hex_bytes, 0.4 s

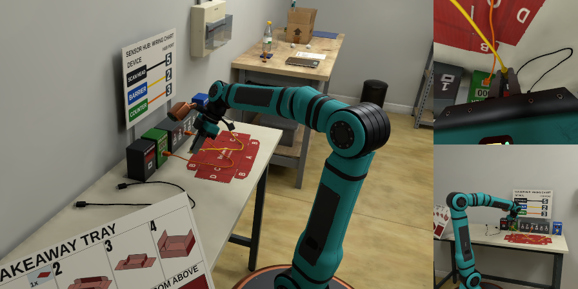R -50 672 1272, -42 89 -18, 38 -1 -93, 11. Base. Camera 767, 2 45 89, 100 -5 0

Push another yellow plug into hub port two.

97F47377E9A77DBB4FFF2800800800
